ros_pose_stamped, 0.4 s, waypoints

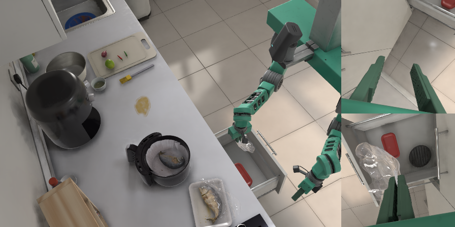R 405 -12 670, 6 0 -100, 100 -1 6, 3. L 356 395 754, 42 0 -91, -88 -26 -41, 50. Base. Camera 947 738 2280, -16 -56 -82, -89 43 -12
right_pose: {position: {x: 0.4054, y: -0.0123, z: 0.6703}, orientation: {x: 0.710, y: 0.703, z: 0.021, w: 0.019}}
right_gripper: {position: 0.0025}
left_pose: {position: {x: 0.3565, y: 0.3945, z: 0.7543}, orientation: {x: -0.773, y: 0.596, z: -0.172, w: 0.133}}
left_gripper: {position: 0.0503}
base: {forward: 0.0000, left: 0.0000, turn_left: 0.000}

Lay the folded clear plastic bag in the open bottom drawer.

right_pose: {position: {x: 0.3717, y: -0.0989, z: 0.5357}, orientation: {x: 0.708, y: 0.703, z: -0.041, w: 0.053}}
right_gripper: {position: 0.0057}
left_pose: {position: {x: 0.3561, y: 0.3942, z: 0.7539}, orientation: {x: -0.773, y: 0.596, z: -0.172, w: 0.133}}
base: {forward: 0.0001, left: -0.0002, turn_left: 0.000}
